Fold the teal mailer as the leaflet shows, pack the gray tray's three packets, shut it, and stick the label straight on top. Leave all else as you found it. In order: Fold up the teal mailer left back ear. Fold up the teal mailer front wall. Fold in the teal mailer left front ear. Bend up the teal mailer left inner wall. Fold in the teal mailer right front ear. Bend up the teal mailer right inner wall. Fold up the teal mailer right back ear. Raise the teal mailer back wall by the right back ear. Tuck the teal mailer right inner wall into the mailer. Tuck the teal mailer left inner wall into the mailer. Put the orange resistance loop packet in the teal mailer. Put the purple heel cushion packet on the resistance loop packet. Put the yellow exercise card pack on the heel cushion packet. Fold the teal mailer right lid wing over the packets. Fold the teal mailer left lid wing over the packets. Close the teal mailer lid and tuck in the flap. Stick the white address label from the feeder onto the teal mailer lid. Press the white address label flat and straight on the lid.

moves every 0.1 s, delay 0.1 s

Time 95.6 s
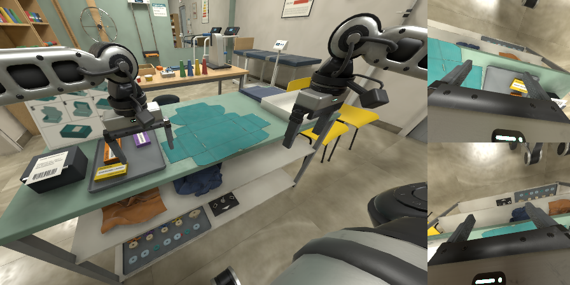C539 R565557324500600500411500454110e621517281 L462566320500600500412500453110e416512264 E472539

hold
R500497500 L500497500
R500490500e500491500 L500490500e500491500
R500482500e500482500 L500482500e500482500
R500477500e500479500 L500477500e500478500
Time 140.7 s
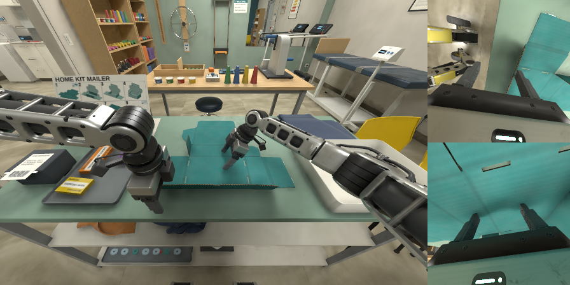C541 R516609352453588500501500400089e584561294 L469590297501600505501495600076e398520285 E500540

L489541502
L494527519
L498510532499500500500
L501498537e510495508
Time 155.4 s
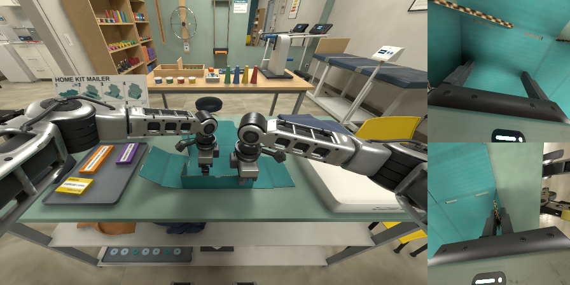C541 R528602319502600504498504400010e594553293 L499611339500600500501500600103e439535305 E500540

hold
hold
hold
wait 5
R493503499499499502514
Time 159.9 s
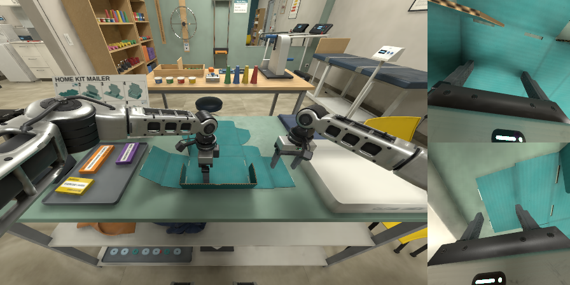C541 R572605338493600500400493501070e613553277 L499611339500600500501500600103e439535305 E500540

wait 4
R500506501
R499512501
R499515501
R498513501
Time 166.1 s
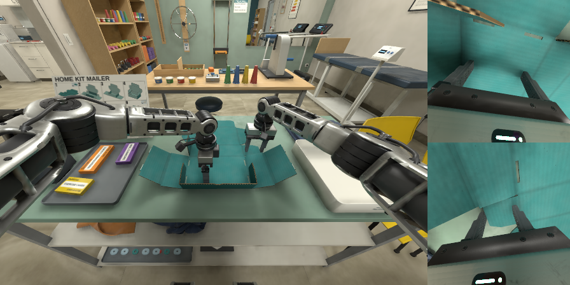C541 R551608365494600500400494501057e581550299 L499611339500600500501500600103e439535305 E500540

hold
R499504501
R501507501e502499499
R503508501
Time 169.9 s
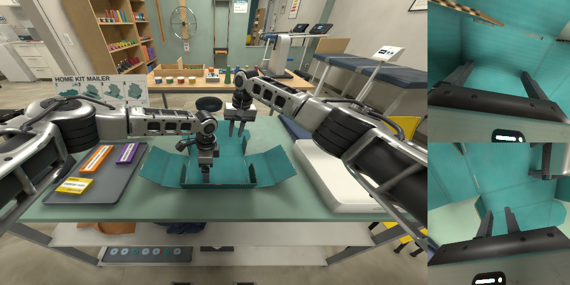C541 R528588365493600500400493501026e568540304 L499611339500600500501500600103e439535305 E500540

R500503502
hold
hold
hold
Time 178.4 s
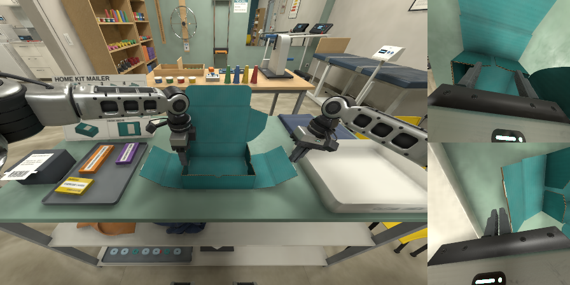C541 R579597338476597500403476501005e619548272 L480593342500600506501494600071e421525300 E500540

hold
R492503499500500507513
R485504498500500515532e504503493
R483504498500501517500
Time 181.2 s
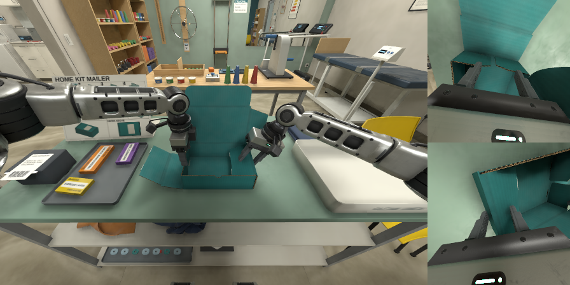C541 R536598338467594507406466500037e606551285 L480594342500600505501495600072e421525300 E500540

R502518503507501482500
R503520503506501482500 L499511499
R504519503505502482500
R503515502503502482500
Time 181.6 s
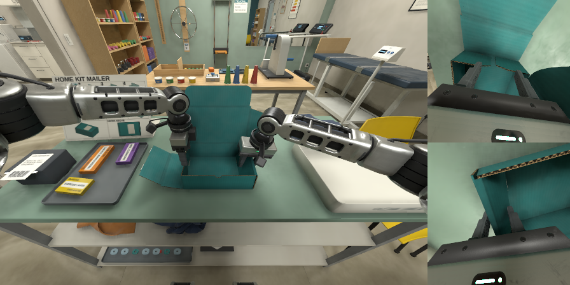C541 R537606339493598516400493501037e600550289 L480593342500600505501495600072e421525300 E500540

R503510501501502484489
R504505501500501492500
R507503501500500501490e507497497
R509502501500499507490
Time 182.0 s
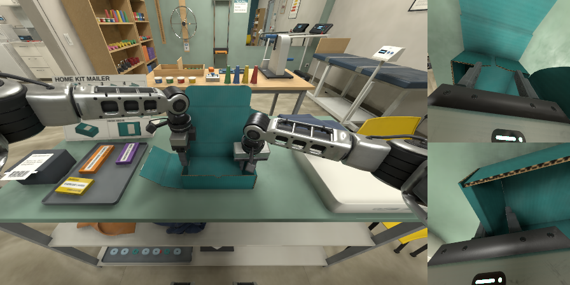C541 R538607339502598518400501502024e598550291 L480593342500600505501495600072e421525300 E500540

R510501501500499508490
R509501501500500502479
R506500501499501496500
R502501501499500494500
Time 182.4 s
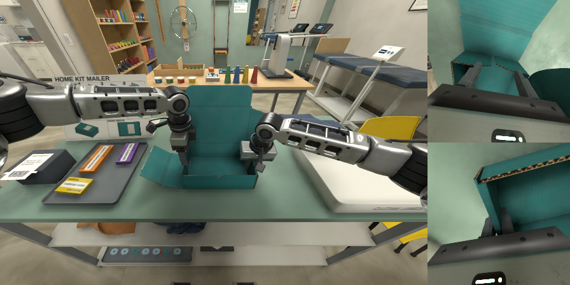C541 R540607339497598518400497501011e601550289 L480593342501600505501495600072e421525300 E500540

R501501501500500495500
hold
hold
hold
hold
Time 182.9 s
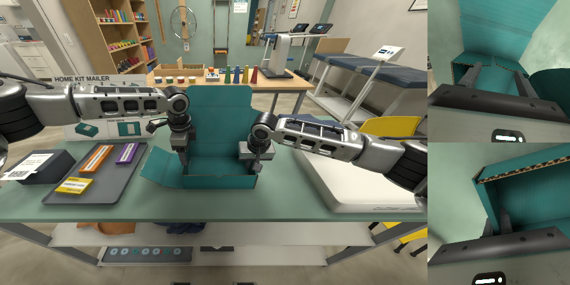C541 R540607339501598518400500501009e600549290 L480593342500600505501495600072e421525300 E500540

R500501502510500499509
R501501502520500499500
R501501502525500500509
R501502501521500500500
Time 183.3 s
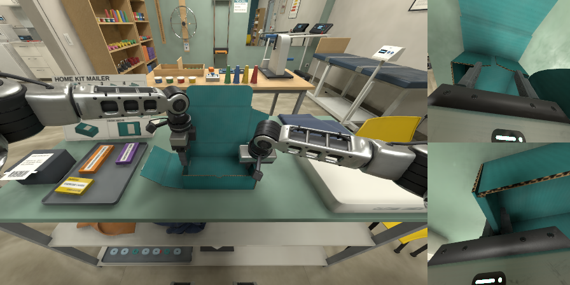C541 R540607340501592540400500501010e604551286 L480593342501600505501495600072e421525300 E500540

R501507500513500500500
R500513499
R500518499
R501521499 L499508498498500501497
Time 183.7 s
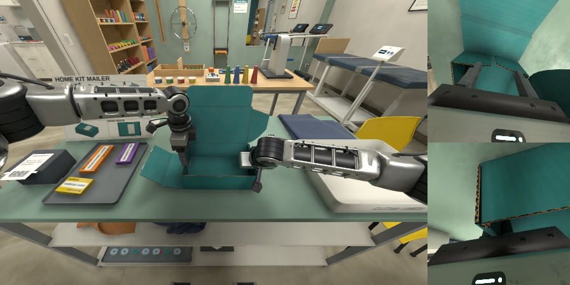C541 R540608340501587550400500502010e606553285 L480594342501600505501495600072e421525300 E500540

R501521499 L498493495
R501518499 L496476492499498500497
R501511499 L492470493499488499500
R501505500e502498499 L487477495498477498497e486486491
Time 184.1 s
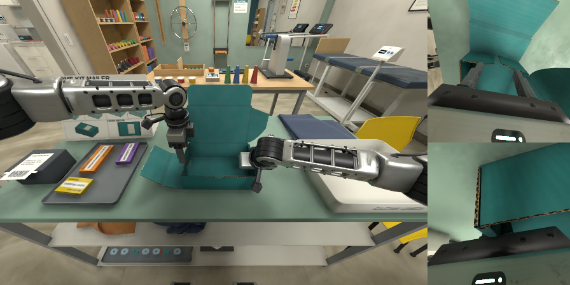C541 R541608340501587548400500502010e606553285 L478585339500600504494497600066e418522298 E500540

R501503500 L485487498497472497500e487490492
L485493499497471497497
L485496500497470498500
L485496501497471498497
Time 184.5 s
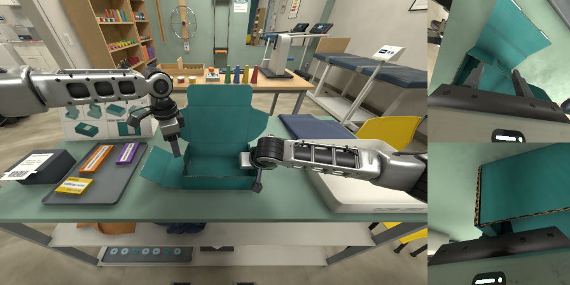C541 R540608339501587549400500502010e606552285 L471581338504600500452501588060e413519294 E500540

L486497501497471497500
L485498501497471497497
L485498500497471498500e488497491
L484498500497471498497e489495491
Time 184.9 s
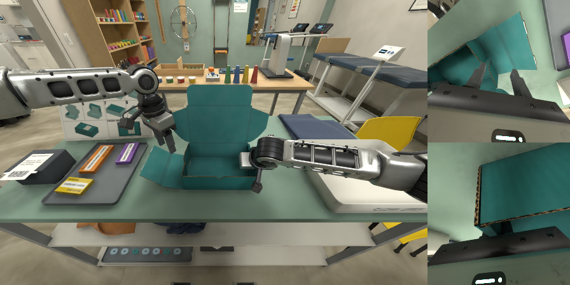C541 R540608339501587549400500502010e606552285 L465580338508600498419507558054e407519291 E500540

L483499501498471497500
L480501501498471497497
L475505501497471497500
L469511501497473496497
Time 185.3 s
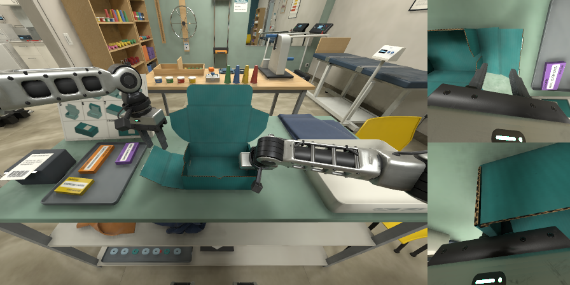C541 R540608339501587549400500502010e606552285 L456580339513599499402513518048e400519286 E500540

L463521501498483496500
L462530500499493497497
L474537500500498495500e488514489
L489538500500500493497e494515495
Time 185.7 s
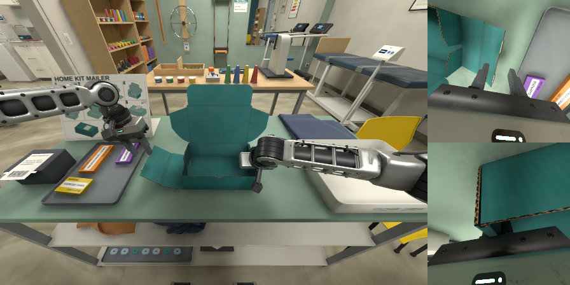C541 R541608339501587549400500502010e606552285 L441592339520598500402520501042e393526279 E500540

L498525500500501495500
L500510500500500498497
hold
L500500501500500500497
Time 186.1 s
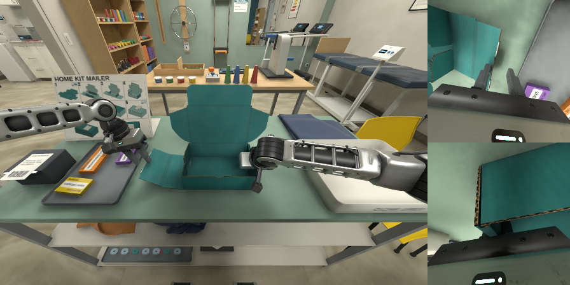C541 R541608339501587549400500502010e606552285 L441599339525597500403525501036e392529279 E500540

hold
L500500500500500500497
hold
L500500500500500501497
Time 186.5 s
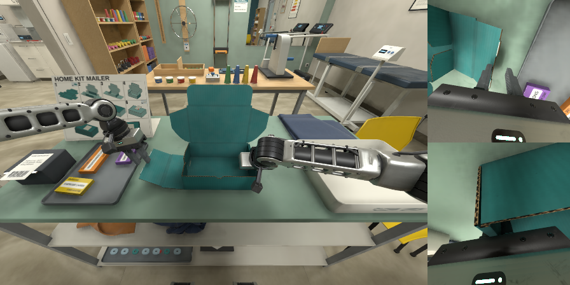C541 R541608339501587549400500502010e606552285 L441599339525597500403525501030e392529278 E500540

hold
L501500500500500500497
hold
L500500500500500500497
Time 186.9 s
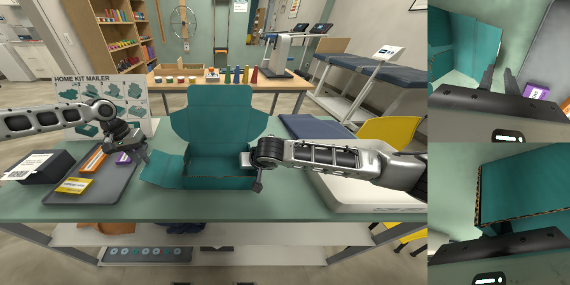C541 R541608339501587549400500502010e606552285 L441599339524597500403524501024e392529279 E500540

hold
L500500501500500500497
hold
L500501500500500500497
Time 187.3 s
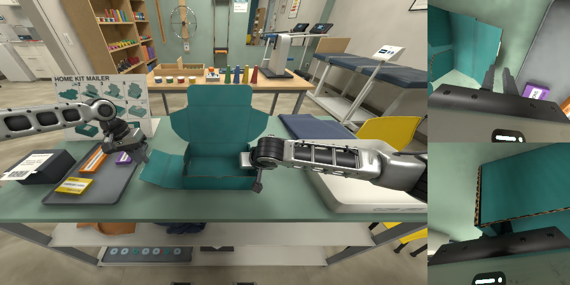C541 R541608339501587549400500502010e606552285 L441598339524597500403524501018e392529279 E500540

L500501500
L500501500500500500497
hold
L501500500500500500497
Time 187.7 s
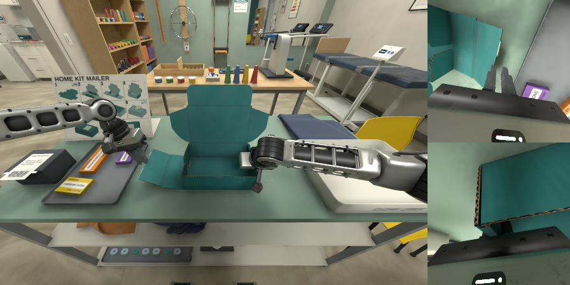C541 R541608339501587549400500502010e606552285 L441599339524597500403524501012e392529278 E500540

hold
L500500501500500500497
L498501501500500500492
L496502500
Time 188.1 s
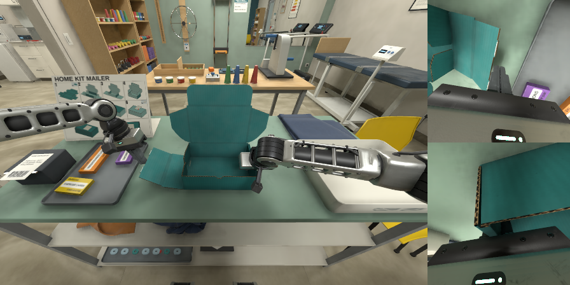C541 R541608339501587549400500502010e606552285 L440599339524597500403524501000e392529278 E500540

L496502500
hold
L499500500
hold
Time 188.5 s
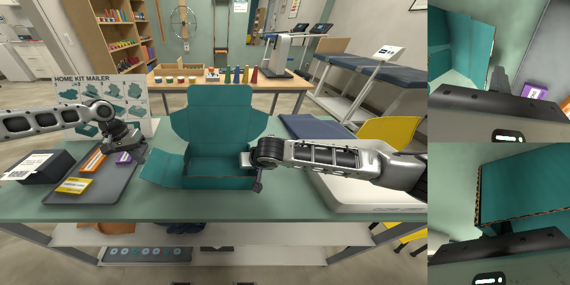C541 R541608339501587549400500502010e606552285 L439599339524597500403524501000e391529278 E500540

hold
hold
hold
L500499500
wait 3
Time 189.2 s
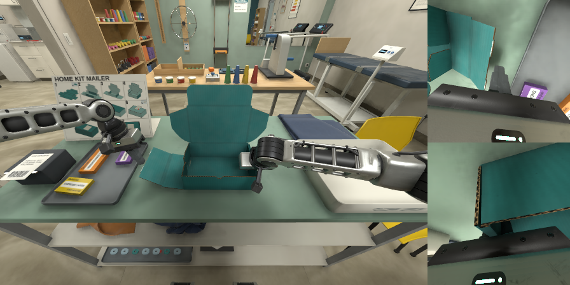C541 R541608339501587549400500502010e606552285 L439599339524597500403524501000e391529278 E500540

R501504500501500500490 L511504500500501493516
L522506500500501486537
L524503500499500483500
R500504500 L523497500500500482519
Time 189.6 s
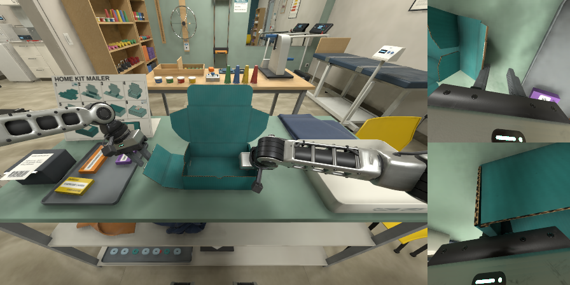C541 R541608339501587549400500502009e606552284 L446600339540592499408540502037e391533278 E500540

L521495500500500482500
L523495499500501482512
L523496500500500483500
L522496500500500484500
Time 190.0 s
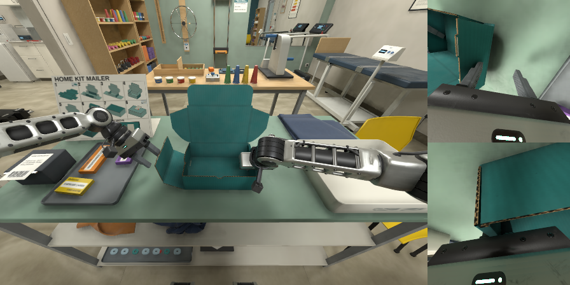C541 R541608339501587549400500502009e606552284 L455597338563578499422563502067e390538276 E500540

L515498500500500490500
hold
hold
hold
L517499500499500493508e504502505
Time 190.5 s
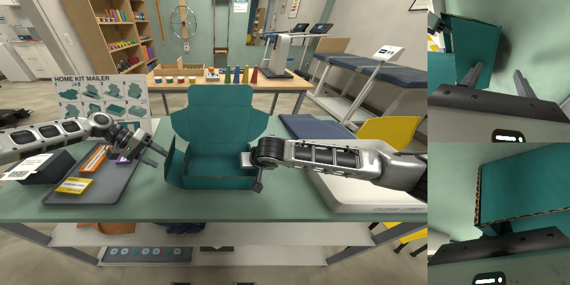C541 R541608339501587549400500502009e606552284 L459596338570572499428570502067e390540276 E500540

L534497500499500485500
L540497500500500486500
L539497500500500491491
L535498500500500500500
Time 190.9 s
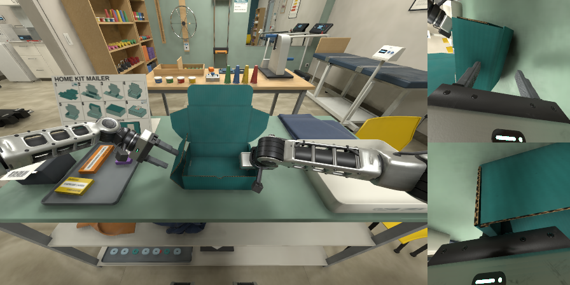C541 R541608339501587549400500502009e606552284 L472595338581558499442581501075e394544279 E500540

L529500500500500509494
L521501500500500515500e513479517
L514502500500500518496e515475518
L509503501500501520500e517473518
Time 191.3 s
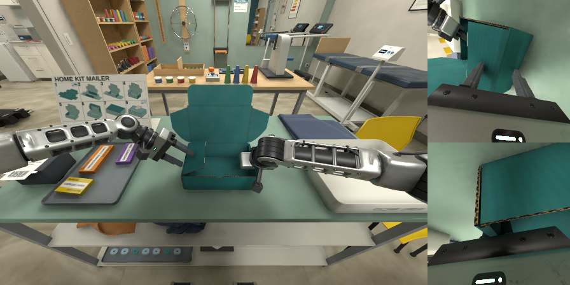C541 R541608339501587549400500502009e606552284 L483595338572569499431572501058e399538286 E500540

L505506501500501520494
L502507501502500520500
L501507501503499519493
L500510501504498519500
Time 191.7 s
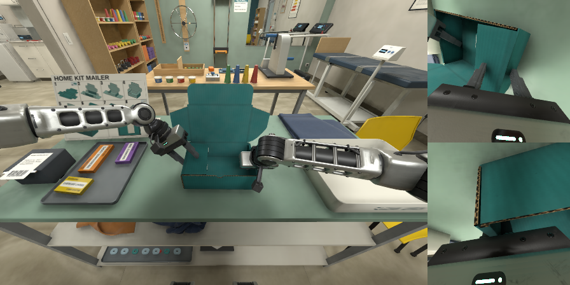C541 R541607339501587549400500502009e606552285 L485596338549587501413549502047e407527292 E500540

L501511501506498518490
L499515502507499518491
L500518502507499517500
L498521502506498517500e528489512
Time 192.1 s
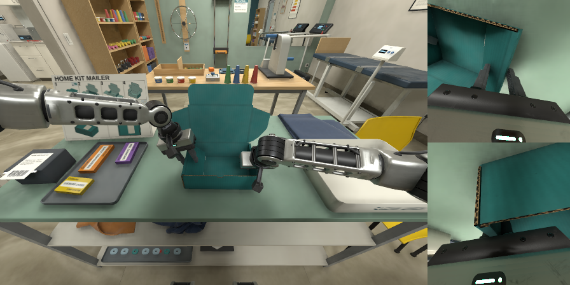C541 R541607340502587549400501502009e606552285 L484600339524597510403523504037e417520297 E500540

L497521502506498517500
L497516501504498518500
L497510501501498516489
L496504501
